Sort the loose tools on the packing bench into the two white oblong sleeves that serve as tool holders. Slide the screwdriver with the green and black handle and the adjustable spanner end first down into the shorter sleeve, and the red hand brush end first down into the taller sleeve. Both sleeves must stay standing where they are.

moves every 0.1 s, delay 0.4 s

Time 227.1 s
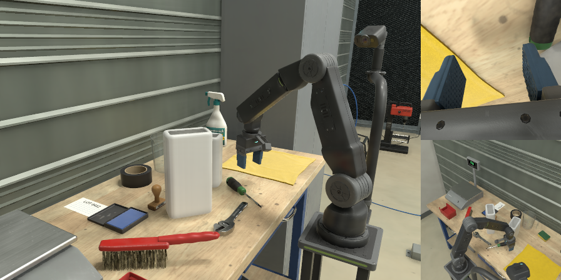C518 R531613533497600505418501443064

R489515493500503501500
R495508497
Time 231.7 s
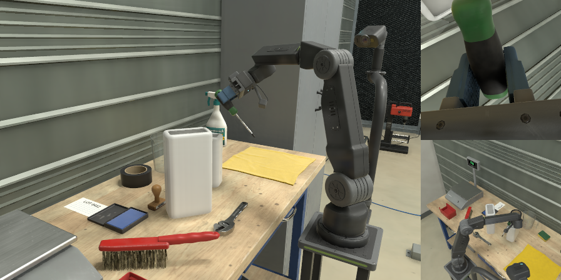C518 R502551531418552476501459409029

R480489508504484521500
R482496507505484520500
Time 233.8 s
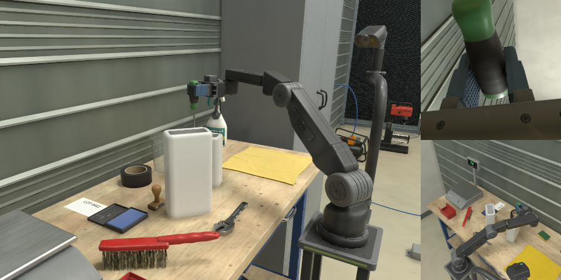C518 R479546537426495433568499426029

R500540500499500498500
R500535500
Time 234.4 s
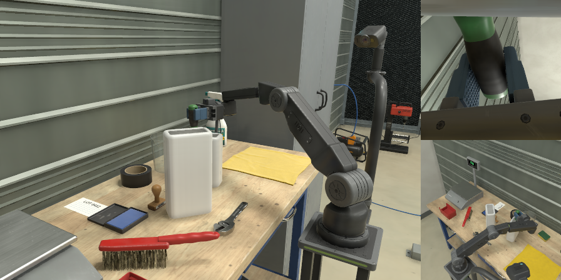C518 R478569537426498433567495426029

hold
hold
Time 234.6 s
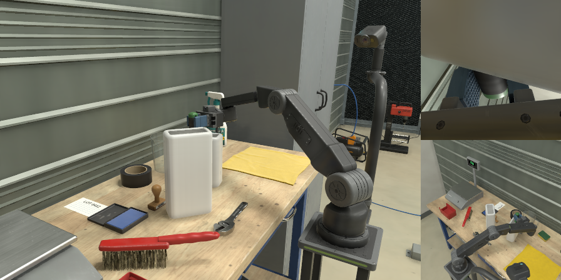C518 R478575537426498433567494426029

R500500500500500500515
R500500500500500500513
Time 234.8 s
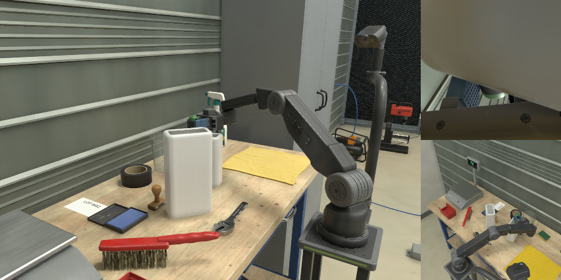C518 R478577537426499433567494426029

hold
hold
hold
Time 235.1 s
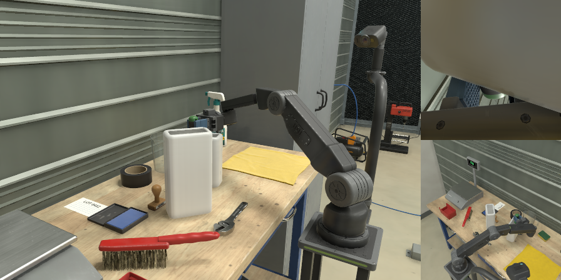C518 R478577537426499433567494426029

hold
R502497502
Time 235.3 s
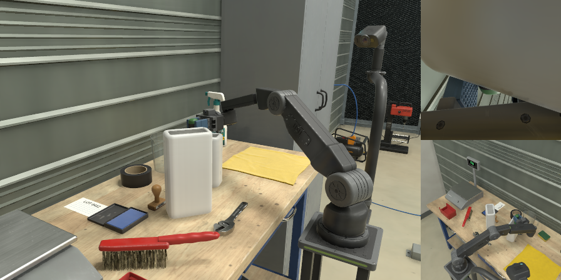C518 R478577537426499433567494426038

R505493504
R509486508
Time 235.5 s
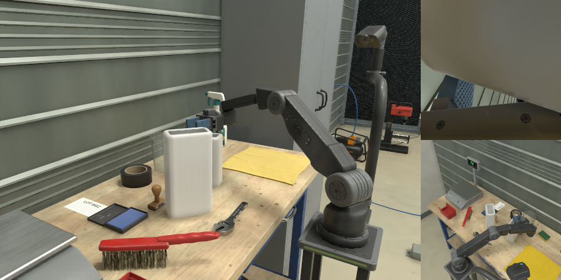C518 R478577537426499433567494426042

R513480512
R514479513
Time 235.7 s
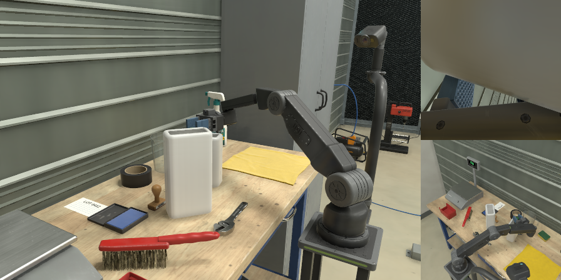C518 R478577537426499433567494426042

R512482511
R508488507
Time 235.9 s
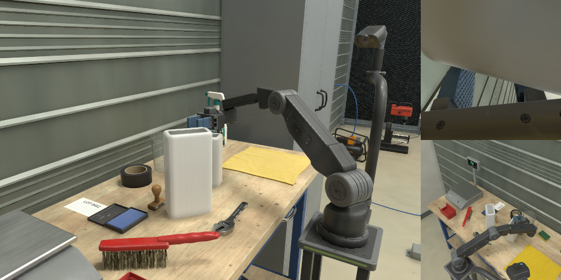C518 R480575539426499433567494426042

hold
hold
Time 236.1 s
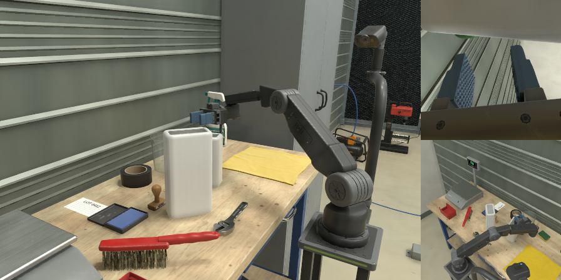C518 R483571541426499433567494426042

hold
R504496492503499497540
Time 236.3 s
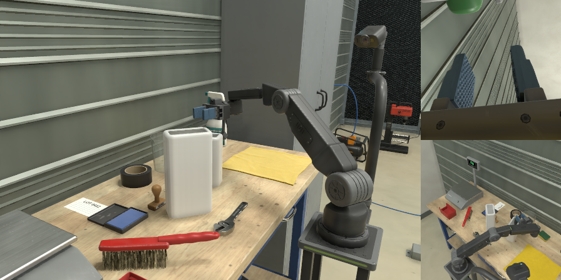C518 R485567543426499433567494426042

R509490482508497493540
R512484466515495488540
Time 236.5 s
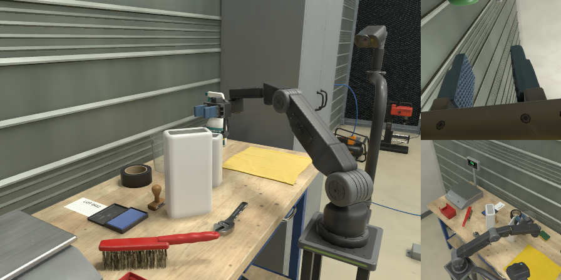C518 R486567544426499433567494426042

R513483451519494485536
R511483440519494485500
R507486435518494485500
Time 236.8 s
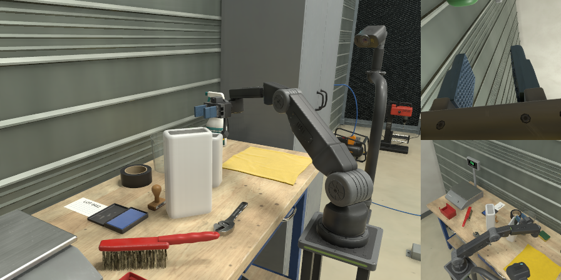C518 R486566543426501432567494426042

R505488433517493486500
R504489433516493487500
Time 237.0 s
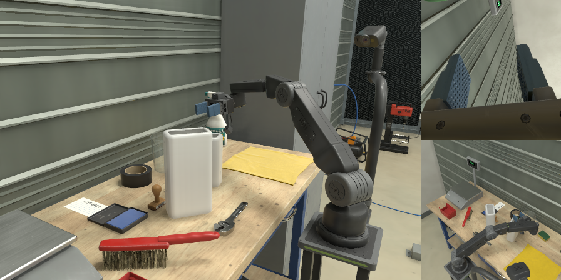C518 R489563536429513431569495428057

R505491433516493488500
R507492433516493489500
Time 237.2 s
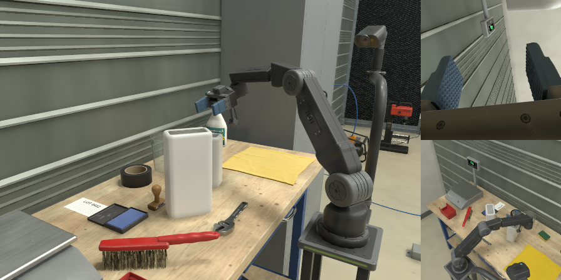C518 R491560527433527431571497430071

R510495434516493490500
R512500434517493490500
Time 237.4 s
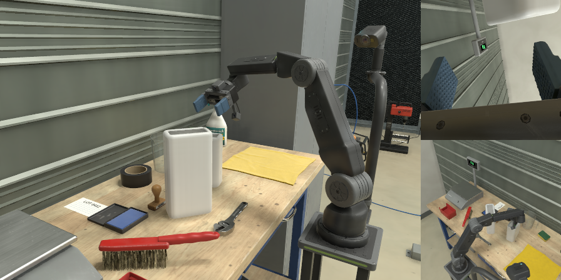C518 R492557510441546433575498434084

R514510437519494489500
R515522442521494489500
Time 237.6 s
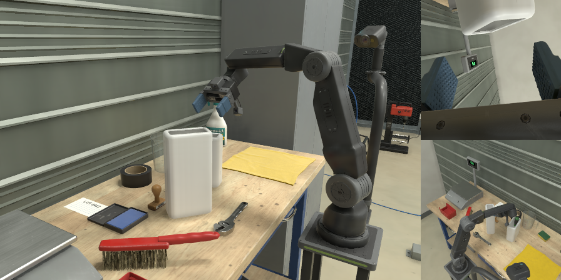C518 R493555496449558436578499437084

R513540454522494488500
R509555466522495487500
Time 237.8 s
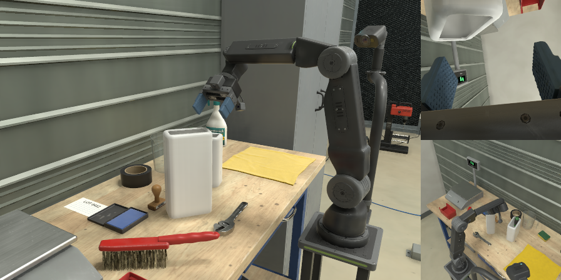C518 R495554482457569441581500441084

R505564479521497487500
R503567488519498488500
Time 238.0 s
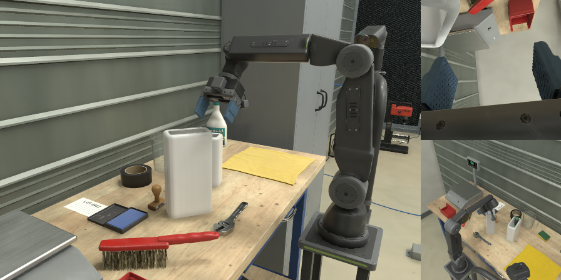C518 R497556468465579450583502445084

R502569495516498490500
R503568498514498491500
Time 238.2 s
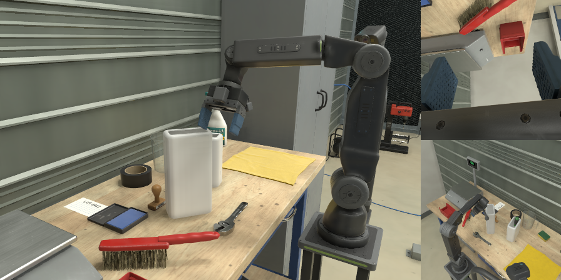C518 R500563458474589462586503449084

R503561500510498493500
R503552500507499495500
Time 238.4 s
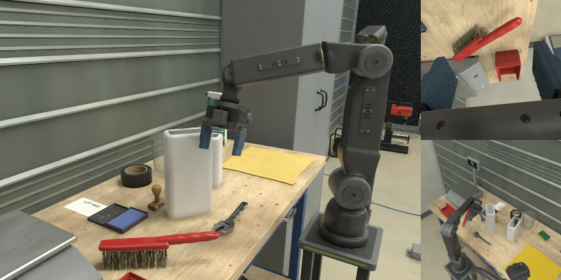C518 R502577453484596476587503451084

R502539500
R501526500502500499500
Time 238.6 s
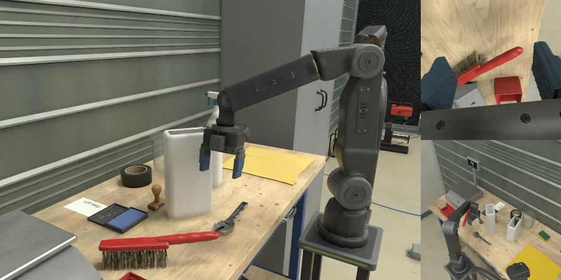C518 R502591452492599488588502453084

R501512500
R500504500
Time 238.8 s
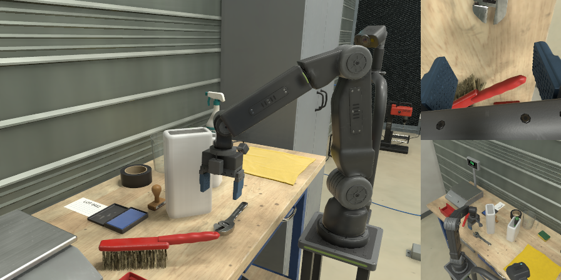C518 R503604451498600496589500454084

R500500500
hold
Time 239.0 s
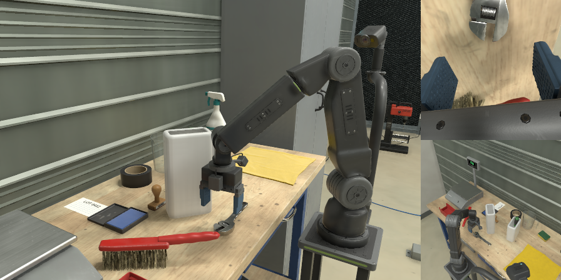C518 R503613451500600499589500454084

hold
R500509501
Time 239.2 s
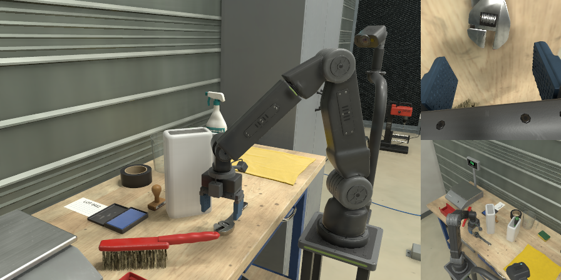C518 R503617451500600500589500454084

R500520501500499500500
R501527501
R501528501500499500485
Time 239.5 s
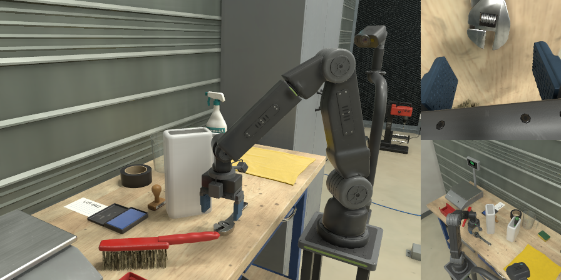C518 R503617451500600500589500454084

R500524501
R500518500
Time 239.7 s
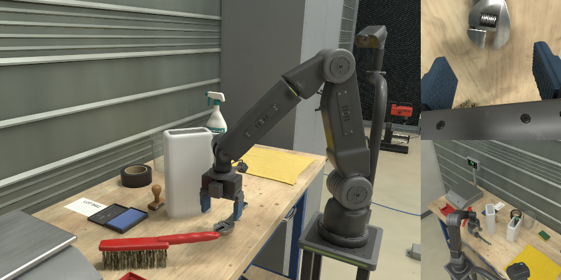C518 R503618452500600500589500454084

R500510500
hold
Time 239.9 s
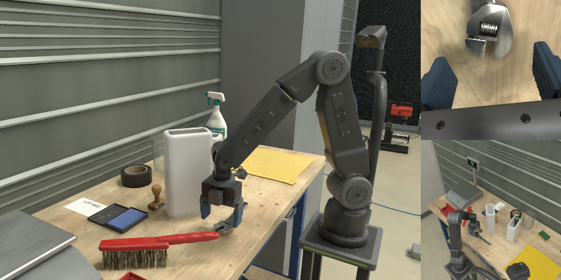C518 R503624452500600500589500455084

hold
hold
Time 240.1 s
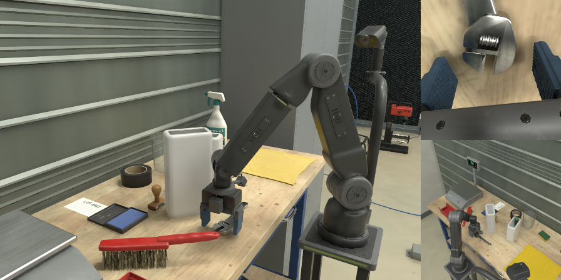C518 R503629452500600500590500456084

hold
hold
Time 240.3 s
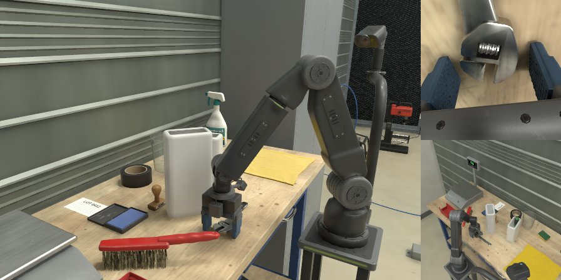C518 R503631452500600500590500456073

R500500500500500500460
R500500500500500500460
R500500500500500500460
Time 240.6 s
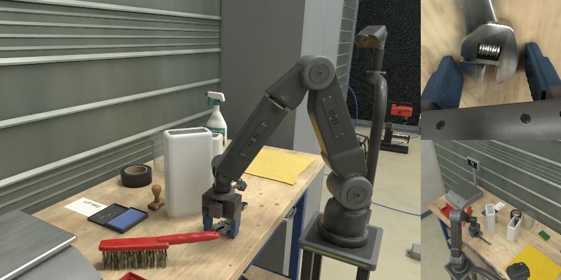C518 R503632452500600500590500456069

hold
R500500500500500500460
R500500500500500500490
R500497500498500501490
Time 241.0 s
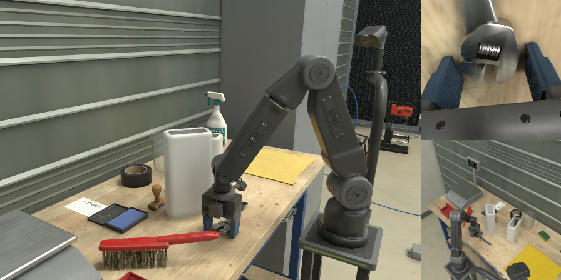C518 R503631452500600500590500456065

R500493500496500502490
R501486501492500504500
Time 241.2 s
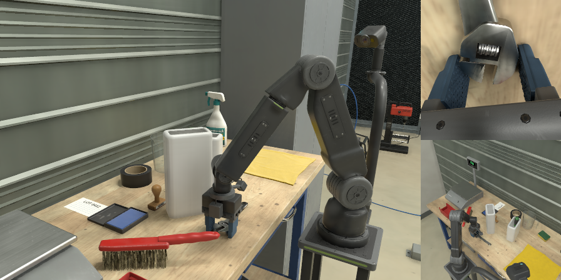C518 R503631452500600500590500456056

R501479502489500505500
R502472505485500507500
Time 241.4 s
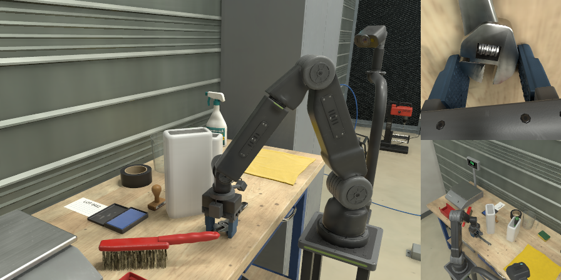C518 R503631452500600500590500456055

R503466507482500509500
R505462510479500510500
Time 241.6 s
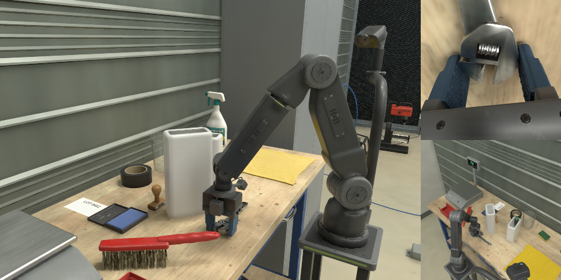C518 R503630452498600496590500456055

R507461514478500510500
R508463517478500511500
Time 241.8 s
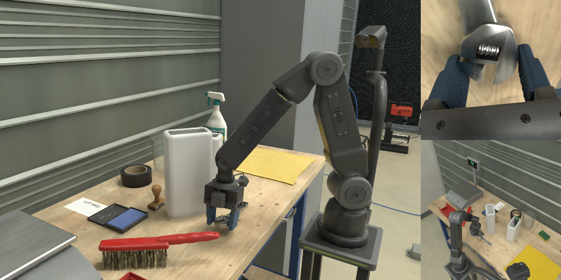C518 R504625452494599487590500456055

R509465520478500511500
R511467522478499511500
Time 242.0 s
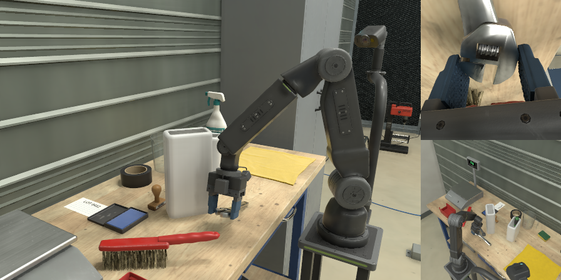C518 R505617454486595473589500455055

R512469525478499511500
R513473527478500511500
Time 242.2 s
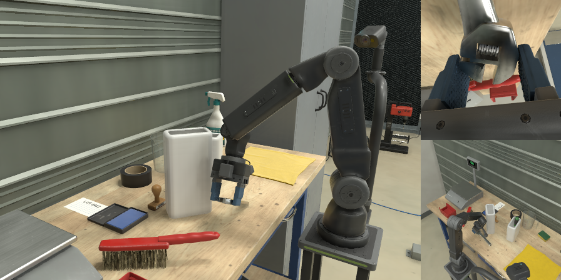C518 R506609457479588457589499455055

R514476528479500511500
R513474527481500510500
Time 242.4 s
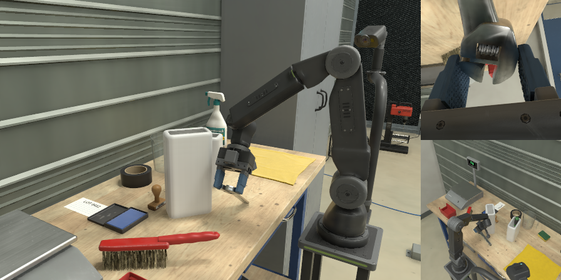C518 R508602462472578444589500455055

R509468526485502508500
R502460527489504507500
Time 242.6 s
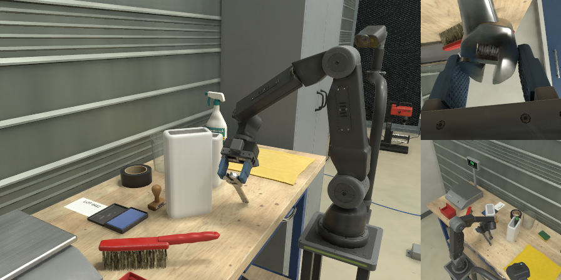C518 R510597466468568435590500455055

R494452530491506506500
R485446531492508506500
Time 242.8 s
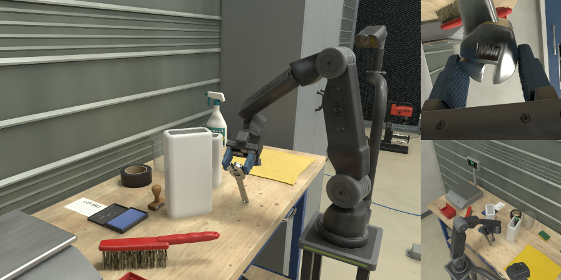C518 R514591473461551423589501455055

R478445531492508506500
R474445530492508506500
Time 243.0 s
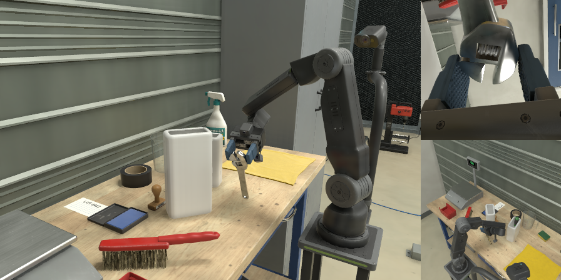C518 R515583478457541420588501453055

R473445530492508507500
R474445529493508507500
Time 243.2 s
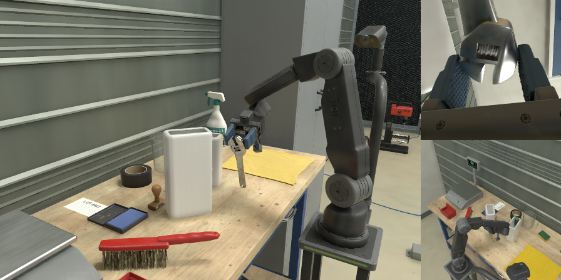C518 R513573485451534420586502449055

R476447530493508508500
R479454532493508507500
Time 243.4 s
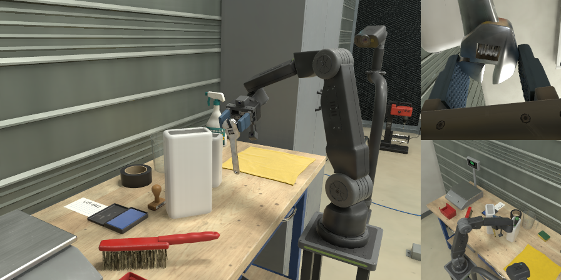C518 R510564490447529420584502445055

R484464534493508506500
R488476537494508505500
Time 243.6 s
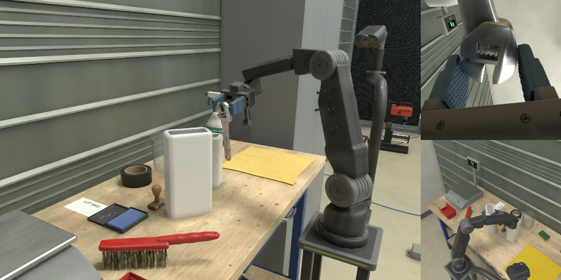C518 R503550498440520423579503439055

R491488541495508504500
R493498543495507502500
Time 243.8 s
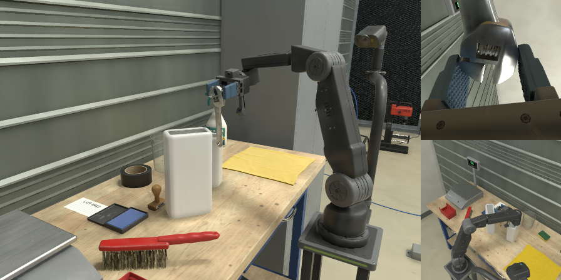C518 R499541502436515424577504436055

R496506541495506501500
R498509534496505501500
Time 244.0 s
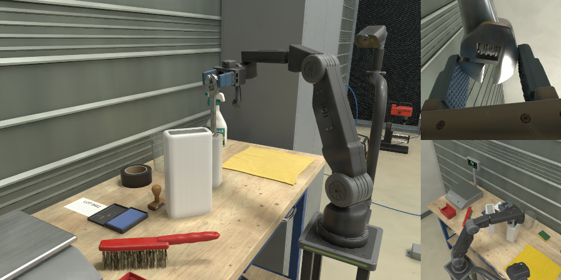C518 R495532511431508428572504431055

R499508524498504501500
R499504514
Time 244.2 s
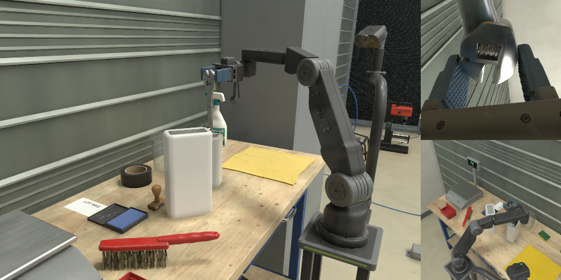C518 R493530520427504432568503427055

hold
R500500501
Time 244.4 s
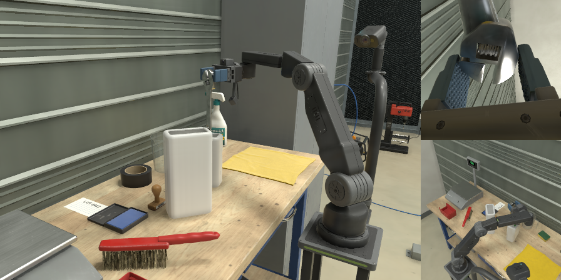C518 R493532529424501435565501424055

R500500500
hold
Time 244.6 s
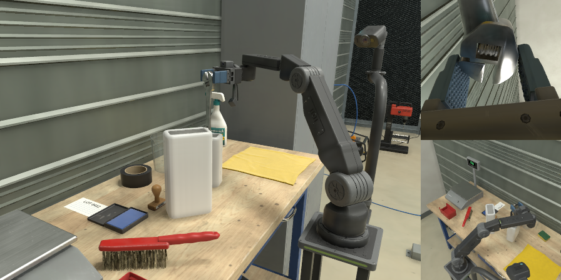C518 R493534533423500436564501423055

R500501500
R500505499499501500500
